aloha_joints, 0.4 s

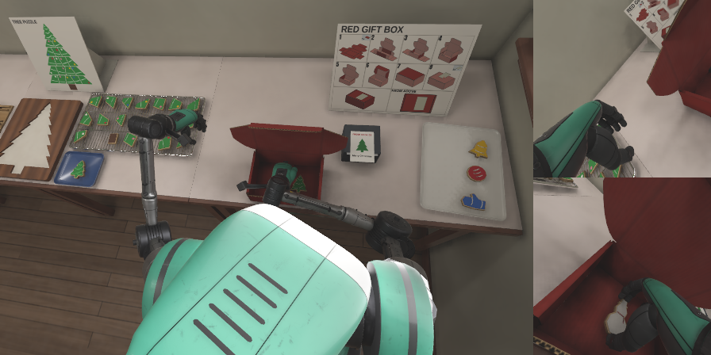R joints 49 12 -71 110 8 -103 72, 416 62 829, 0 -4 -100, 100 -2 0, 64, tips 15 6 125, 24 84 126, 6 86 125, -10 43 56, -22 42 51. L joints 30 38 10 112 52 -98 -8, 502 338 978, 0 0 -100, -94 35 -1, 36, tips 15 -22 124, 21 -72 126, 4 -72 125, -12 -73 121, -27 -75 109. Torso joints 236. Base. Camera 65 -44 1764, 36 16 -92, 13 -98 -12
[0.524, 0.669, 0.168, 1.952, 0.914, -1.713, -0.143, 0.37, 0.015, -0.022, 0.124, 0.021, -0.072, 0.126, 0.004, -0.072, 0.125, -0.012, -0.073, 0.121, -0.027, -0.075, 0.109, 0.861, 0.210, -1.243, 1.925, 0.135, -1.795, 1.265, 0.67, 0.015, 0.006, 0.125, 0.024, 0.084, 0.126, 0.006, 0.086, 0.125, -0.010, 0.043, 0.056, -0.022, 0.042, 0.051, 0.236, 0.000, 0.000, 0.000]

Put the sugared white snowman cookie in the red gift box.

[0.524, 0.669, 0.168, 1.952, 0.914, -1.712, -0.144, 0.38, 0.015, -0.021, 0.124, 0.021, -0.072, 0.126, 0.004, -0.072, 0.125, -0.012, -0.072, 0.121, -0.028, -0.074, 0.109, 0.847, 0.219, -1.251, 1.914, 0.122, -1.768, 1.270, 0.52, 0.015, 0.014, 0.125, 0.023, 0.083, 0.126, 0.006, 0.080, 0.124, -0.011, 0.044, 0.055, -0.021, 0.041, 0.051, 0.236, 0.000, 0.000, 0.000]
